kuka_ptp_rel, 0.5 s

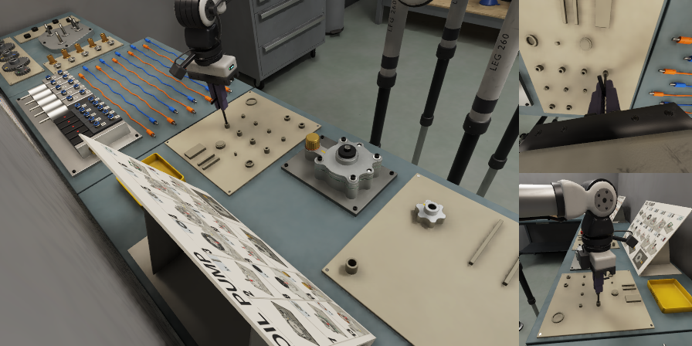R joints 72 94 -89 107 -86 91 5, 696 -155 75, -3 -1 -100, 50 -87 0, 4. Torso joints 579. Base. Camera 923 521 527, -28 -65 -71, -85 51 -13

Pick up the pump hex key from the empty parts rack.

PTP_REL {A1 -2.43, A2 3.41, A3 5.83, A4 5.27, A5 5.45, A6 2.97, A7 8.51}
GRIP(0.0)
SET_torso({t1 -2.0})
